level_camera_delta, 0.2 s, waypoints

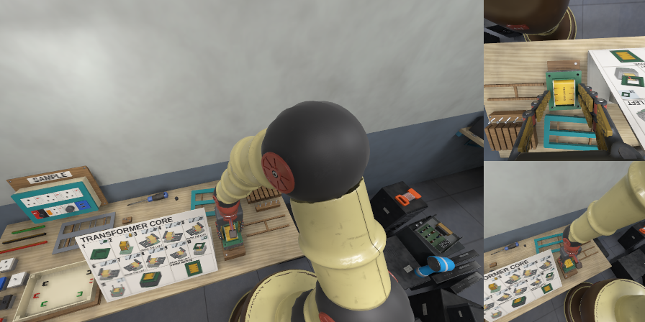R -44 798 324, 0 100 0, -97 0 -26, 63. Base. Camera 1681, 0 75 66, 100 0 0

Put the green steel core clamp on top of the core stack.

R500498500500508500538 B500500500
